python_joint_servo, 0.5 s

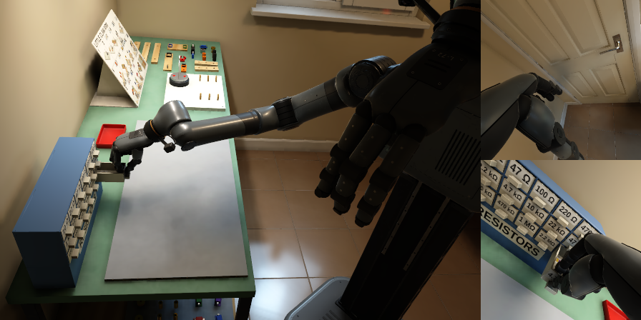R joints 4 46 6 86 19 -52 35, 573 -609 113, 17 -11 -98, 81 -54 20, 0, tips 16 40 123, 24 53 125, 6 53 124, -13 42 57. L joints 106 52 -58 91 80 -98 61, 603 60 581, 0 0 -100, -100 0 0, 96, tips 17 13 122, 29 -106 123, 6 -107 125, -18 -107 121. Torso joints 701. Camera 923 182 812, -57 -55 -61, -75 65 11
right.servo_j([0.063, 0.794, 0.113, 1.497, 0.338, -0.916, 0.610])
right.gripper.move(0.000)
right.move_thumb(0.016, 0.040, 0.123)
right.move_index(0.024, 0.053, 0.125)
right.move_middle(0.006, 0.053, 0.124)
right.move_ring(-0.013, 0.042, 0.057)
left.servo_j([1.855, 0.902, -1.014, 1.580, 1.404, -1.709, 1.057])
left.gripper.move(0.096)
left.move_thumb(0.017, 0.013, 0.122)
left.move_index(0.029, -0.106, 0.123)
left.move_middle(0.006, -0.107, 0.125)
left.move_ring(-0.018, -0.107, 0.121)
torso.move(0.701)

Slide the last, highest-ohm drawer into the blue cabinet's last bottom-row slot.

right.servo_j([0.104, 0.773, 0.102, 1.414, 0.264, -0.803, 0.625])
right.move_thumb(0.022, 0.074, 0.104)
right.move_index(0.022, 0.032, 0.115)
right.move_middle(0.006, 0.037, 0.114)
left.servo_j([1.854, 0.904, -1.013, 1.582, 1.405, -1.710, 1.057])
